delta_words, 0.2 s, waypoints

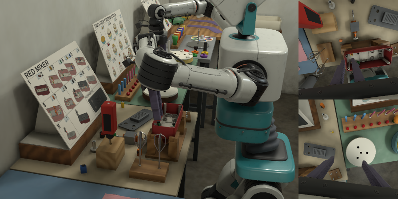R 37 550 1559, 1 100 0, 51 -1 86, 103. L 38 567 1128, 16 99 -3, 24 -1 97, 23. Base. Camera 1549, 1 41 91, 100 -1 0

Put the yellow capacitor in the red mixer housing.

R left 47 down 26 near 14 cw 6 tipleft 1 close 29 L left 34 up 16 near 40 tipaway 1 tipleft 3 open 4 B500500500
